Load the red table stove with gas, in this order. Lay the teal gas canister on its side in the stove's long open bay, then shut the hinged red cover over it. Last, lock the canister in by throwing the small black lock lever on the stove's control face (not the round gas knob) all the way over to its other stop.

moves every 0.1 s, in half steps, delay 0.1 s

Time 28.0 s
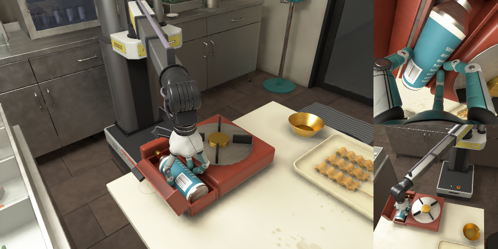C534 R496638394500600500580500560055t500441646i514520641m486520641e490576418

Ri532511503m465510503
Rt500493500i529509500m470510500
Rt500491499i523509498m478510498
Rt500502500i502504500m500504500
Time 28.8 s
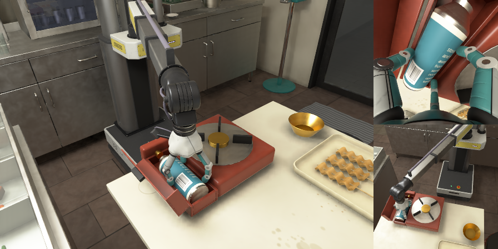C534 R495638394500600500580500560093t500445647i549524647m451524646e489576418

R504492502t500513499i481493498m519493498e502492502
R504476502t500527496i466484491m533484491e502476502
R502460502t500532493i462480486m537480486e502462502
R500452500t500521496i482487493m518487493e500454502
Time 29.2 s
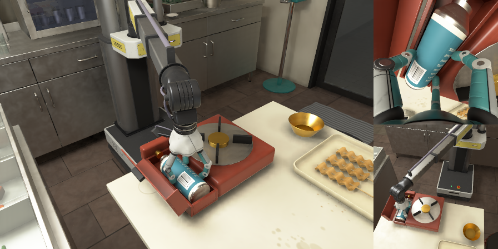C534 R496636394500600500580500560066t500452646i531521645m469520645e490574418

R498458498t500519495i491491497m510491497e498456500
R500470500t500490505i521511510m480511510e500470500
R498488500t500485505i523513509m476514509
Rt500482504i523513506m477514506
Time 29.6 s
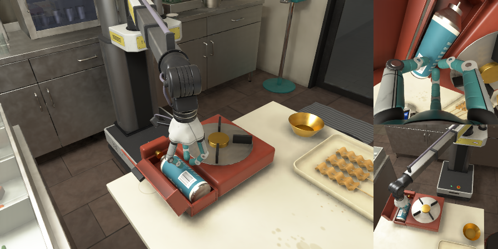C534 R496627394500600500580500560023t500475643i515509641m486508641e490566418

Rt500487500i515509501m484509501
Rt500489500i511506500m489506500
Rm493504500
Rt500497500i504502500
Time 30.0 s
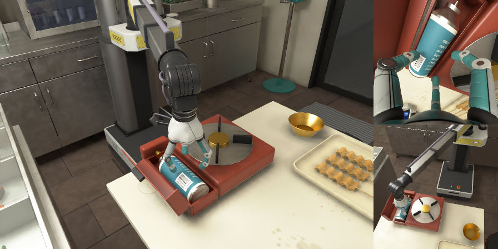C534 R496627394500600500580500560076t500454647i539523647m461523646e490566418

Rt500505502i499500502m501499502
Rt500530505i492497505m510494506
Rt500552500i481493508m515491509
Rt500565486i475490507m522487506
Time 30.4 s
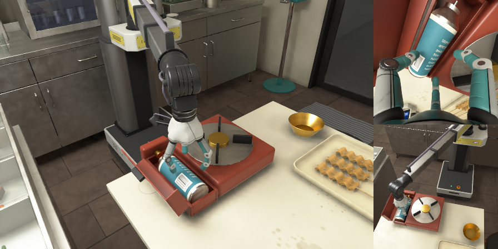C534 R496627394500600500580500560073t500460650i541524649m460523649e490566418

Rt500552480i478490503m520488503
Rt500531483i488494500m512493500
Rt500509494i494497499m504497500
Rt500499500i495497498m505496497
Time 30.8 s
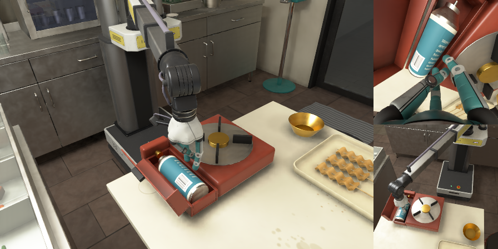C534 R496627394500600500580500560033t500528634i517514656m480511656e490566418

Rt500486509i493494489m510494488
Rt500478512i494493471m505498470
Rt500476511i505499458m497503459
Rt500482507i509504466m492506467
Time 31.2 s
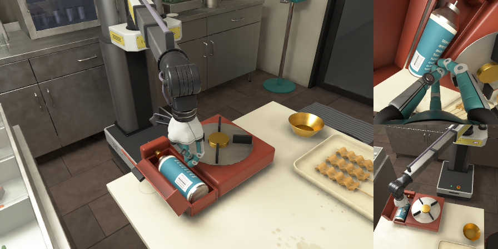C534 R496627394500600500580500560009t500519640i508506643m492504642e490566418

Rt500484507
Rt500492502i503503496m497503496
Rt500497501i501501498m498501498
hold
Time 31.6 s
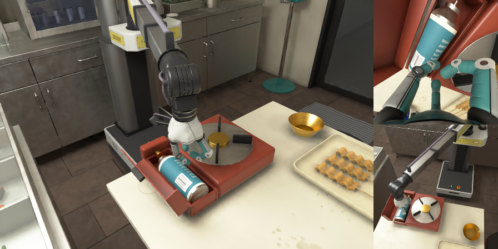C534 R496627394500600500580500560010t500502646i516509610m484509610e490566418

R498500502494510495500
R494498503489524491500
R487496505485532486500
R483496504484534484500
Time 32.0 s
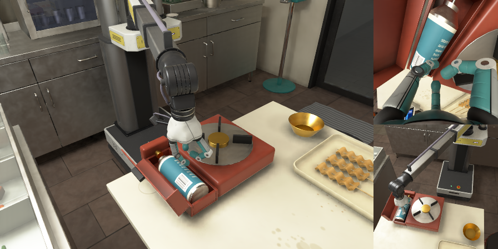C534 R495627394503600497585499553010t500500647i516510609m483510609e488566421

R479494504486534484500
R475492503488534485500
R470492503488532483500
R461490504490532483500
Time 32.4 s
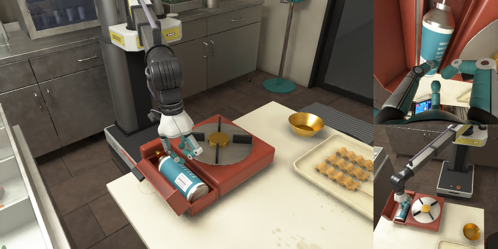C534 R492626395512598485595494532010t500500647i516510609m483510608e479566428

R453490503492534481500
R450488500492534481500
R446486500492532481500
R449486502492532479500
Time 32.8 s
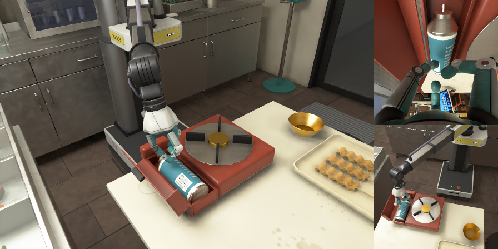C534 R483624395519595475598483509010t500500647i516510609m483510608e467566435

R452484501491530477500
R456480501489530475500
R458478499489528475500
R460478499491528475500
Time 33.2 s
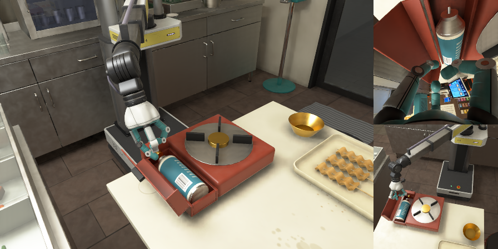C534 R473621394527589463594467489010t500500647i516510609m483510608e454566442

R458480497495528475500
R454484497499530476500
R449488492505530476500
R447494492509530477500
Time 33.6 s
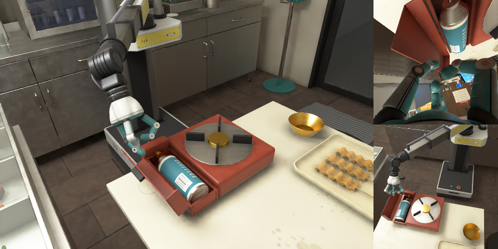C534 R464616394534582454582451473010t500500647i516510609m483510608e443566447

R449500490512532481500
R455504491516532486500
R463512490521528492500
R473522489526526499500
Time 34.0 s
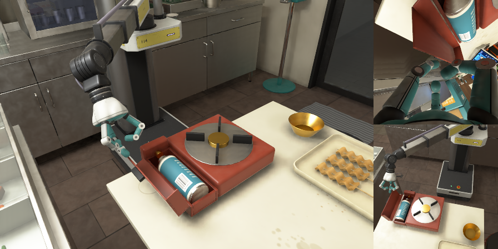C534 R454616392535581453566443451010t500500647i516510609m483510608e433566446

R487530492530524505500
R500530500531520510500
R511530507531514514500
R523526513530510517500
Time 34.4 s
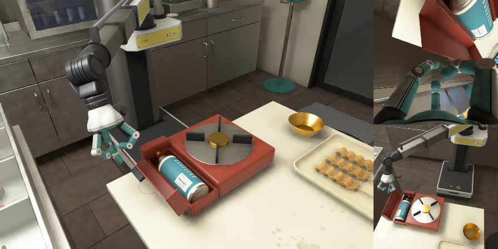C534 R450621391526590465557456431010t500500647i516510609m483510608e435566438

R528512519517504510500
R530496523498502498500
R527484527481500486500
R529476525476500481500
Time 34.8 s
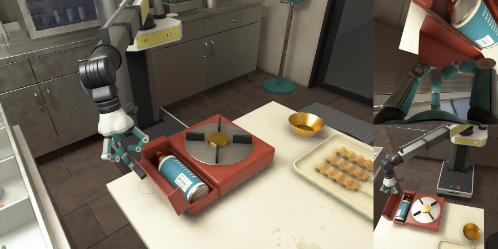C534 R455624395519595474556468424010t500500647i516510609m483510608e443566435

R531474528476500483500
R535476530481500486500
R539484533487500490500
R539490531
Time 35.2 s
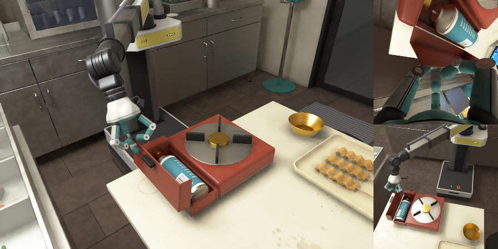C534 R462619400530587460551450430010t500500647i516510609m483510608e443566449

R541496531
R543500531
R543508529506500505500t500500499
R543514529511500507500
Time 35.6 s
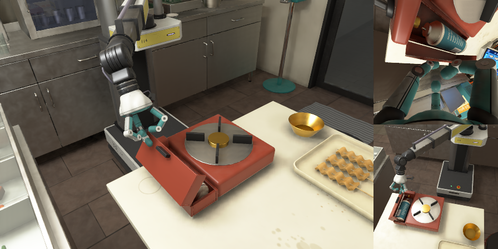C534 R470618406531585458550448431010t500500647i516510609m483510608e449566457

R539522525519500512500
R538526522522500517500t500500501
R532528516528500521500
R527526513532500522500
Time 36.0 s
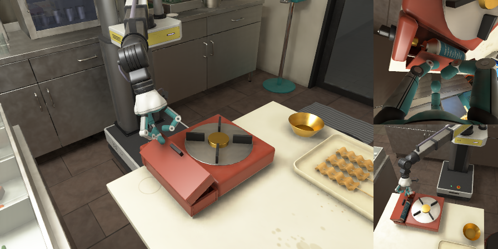C534 R478622412524592468554460426010t500500646i516510609m483510608e460566456

R517520506532500524500
R514514504532500524500
R508508501522500517500
hold
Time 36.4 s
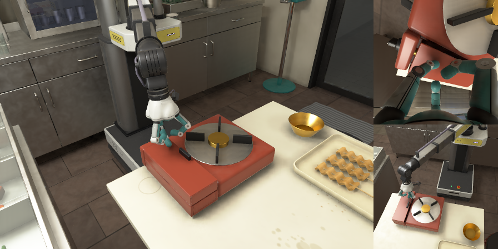C534 R482627414508599488559486420010t500500647i516510609m483510608e472566446

hold
hold
R494496515489500491500
R490490531478500483500
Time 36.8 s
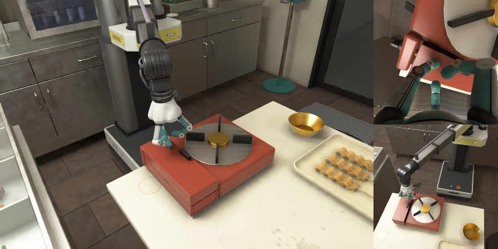C534 R483627414505600493559491420010t500500647i516510609m483510608e474566443

R484484551472500479500
R486482557470500479500
R482478570470500479500
R481472582470500479500
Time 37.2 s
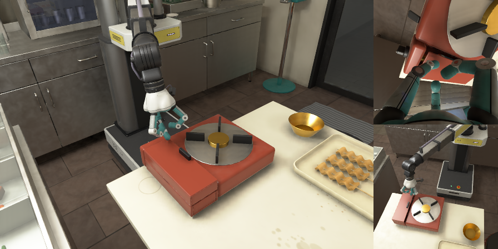C534 R480625423518595476556470423010t500500647i516510609m483510608e465566462

R482468587472498479500
R482468587474500481500
R483468583478500483500
R486472575481500486500
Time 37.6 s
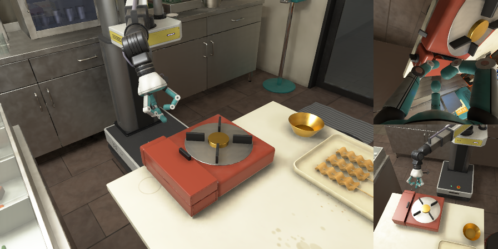C534 R477618439531585458551447432010t500500647i516510609m483510608e455566490

R491482545489500491500
R498494518
hold
hold
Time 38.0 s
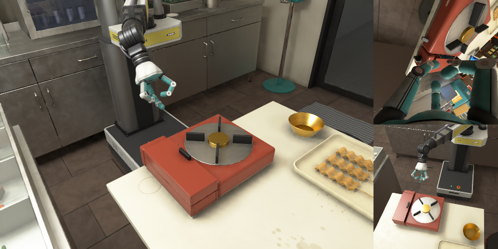C534 R475614450537579450547438437010t500500647i516510609m483510608e450566505

hold
R500508500e500508500
R500520500e500520500
R500534500e500534500
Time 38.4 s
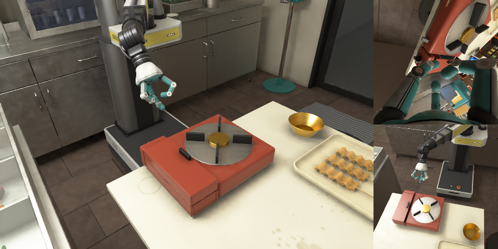C534 R475615449537579450547438437010t500500647i516510609m483510608e450566505

R500546500e502542496
R500558500e503546494
R500560500e505548492
R500558500e503546494
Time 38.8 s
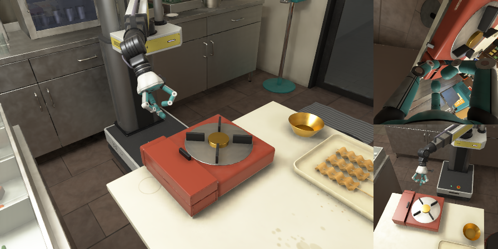C534 R475625449536580451547439436010t500500647i516510609m483510608e450574504

R500554500e500546498
R500554500e500546498
R500554500e500546498
R500554500e500546500
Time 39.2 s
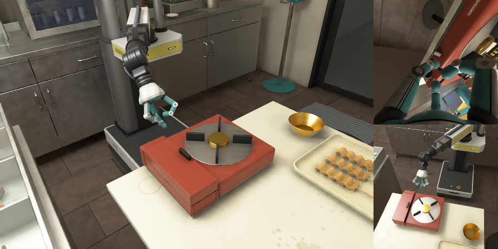C534 R475635449536580452547440436010t500500647i516510609m483510608e451584504

R500554500e500546500
R500554500e500546498
R500550500e500546500
R500542500e497546506
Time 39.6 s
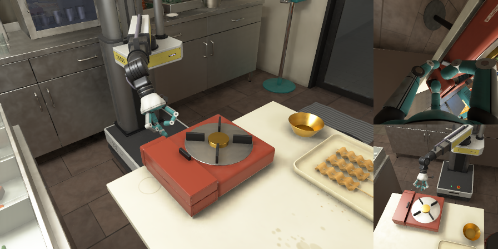C534 R475645449536580452547440436010t500500647i516510609m483510608e451594504

R500526500
R500510500
hold
hold
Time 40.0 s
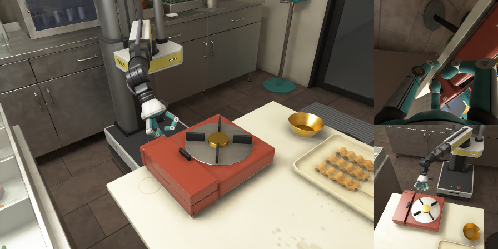C534 R475649449537579450547438437010t500500647i516510609m483510608e450601505

hold
R509502489
R519502476
R523502470
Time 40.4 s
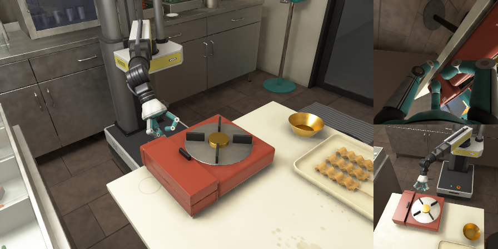C534 R477649448537579450547438437010t500500647i516510609m483510608e451601504

R519498476
R512496485498500500500
R505494492496500500500
R502490498494500495500
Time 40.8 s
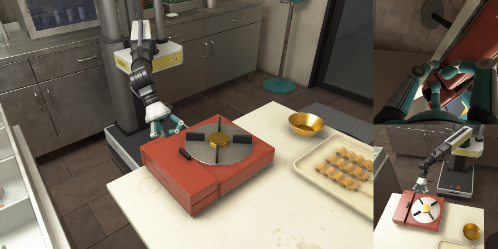C534 R480649444537578450546438437010t500500647i516510609m483510608e454601499

R500486502493500493500
R498484502491500493500
R498482502491500493500t500501499
R500484500491500493500
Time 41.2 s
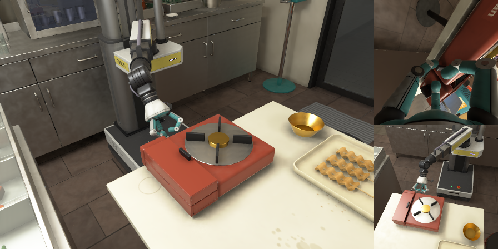C534 R480646444540574446544432441011t500499648i516510609m483510608e453601501

R500486502492500495500
R498488502494500495500t500502499
R498490500494500495500
R500492500t500501499
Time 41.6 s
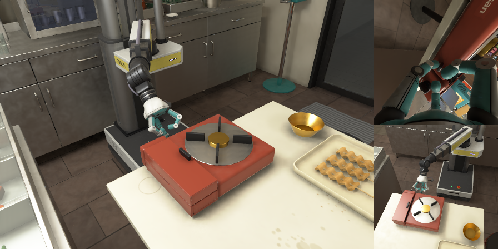C534 R480644444543569442541428444010t500499647i516510609m483510608e451601504

R498496502
R490500513
R481502526502500502500t500504498
R469500543
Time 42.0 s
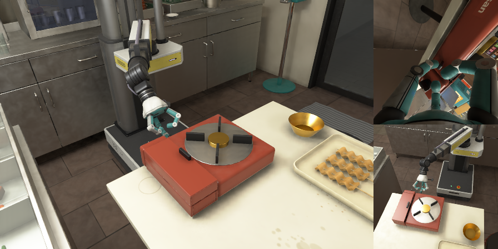C534 R479643445543568441540427445010t500500647i516510609m483510608e450601505

R462498550498500500500t500501500
R462492554496500498500t500499501
R466492549496500498500
R479494530496500498500
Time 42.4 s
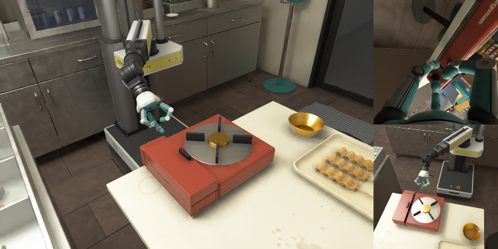C534 R471642455544567440540426446010t500501647i516510609m483510608e444601515

R491498509
hold
hold
hold
R500492500e500490498
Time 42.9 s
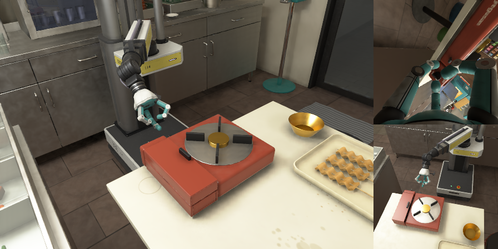C534 R469642458544566439539425447010t500500647i516510609m483510608e441601520

R500476500e498476498
R500460500e498462500
R500446500e498454502
R500440500e496452504
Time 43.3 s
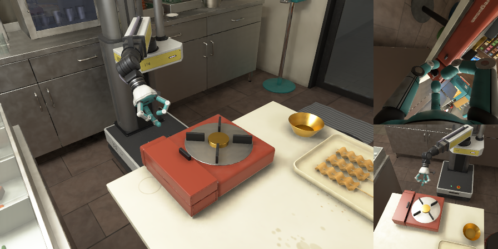C534 R469636458544566439539425447010t500500647i516510609m483510608e441597520

R500444502502500500500e498454504
R500446500e498454502
R500446500e498454500
R500446500e500454500
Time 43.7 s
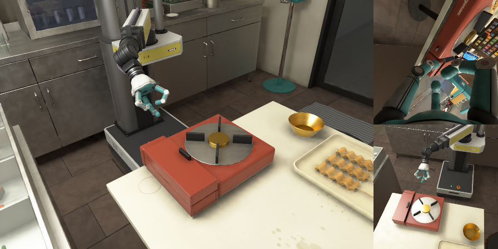C534 R469625458545565439538424448010t500500647i516510609m483510608e441587520

R500452500e500454500
R500462500e503456494
R500478500
R500494500
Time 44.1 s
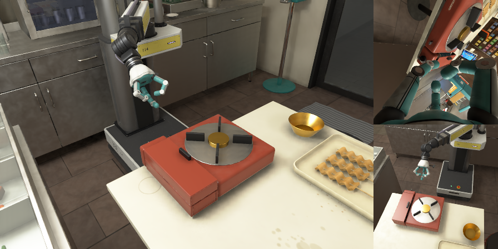C534 R469617458545566440539425447010t500500647i516510609m483510608e441577520

hold
hold
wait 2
Rt500491503i502501507m498501507
Rt500467508i513508527m487507527
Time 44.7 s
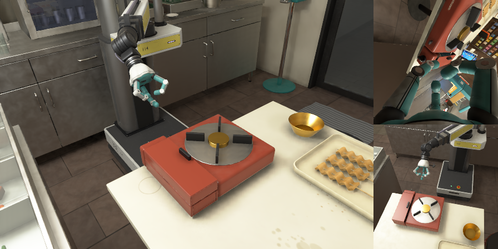C534 R469617458544566440539425447010t500500647i516510609m483510608e441576520

Rt500440505i536521537m464520537
Rt500435497i549528527m451528527
Rt500456494i537521511m464521511
Rt500475493i522512500m479513500
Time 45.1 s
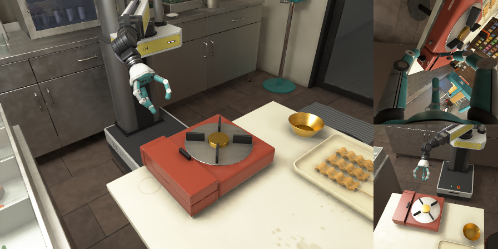C534 R469617458544566440539425447099t500443654i549529647m450528647e441576520

Rm492505499
hold
hold
hold
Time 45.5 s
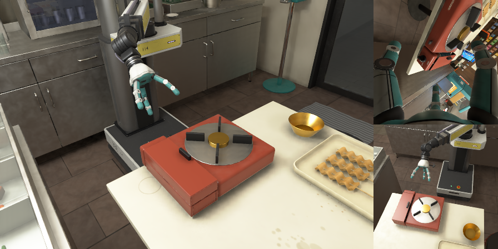C534 R469617458544566440539425447142t500418647i571541647m429541647e441576520

hold
hold
hold
hold
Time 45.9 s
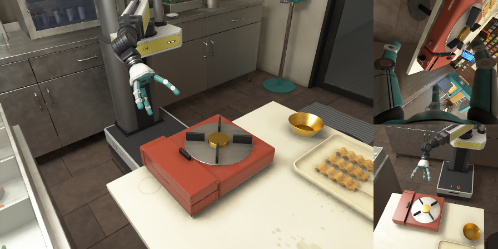C534 R469617458544566440539425447142t500417646i571541647m429541647e441576520

hold
hold
hold
hold
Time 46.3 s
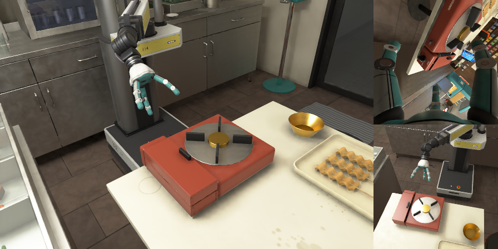C534 R469617458544566440539425447142t500417646i571541647m429541647e441576520

done
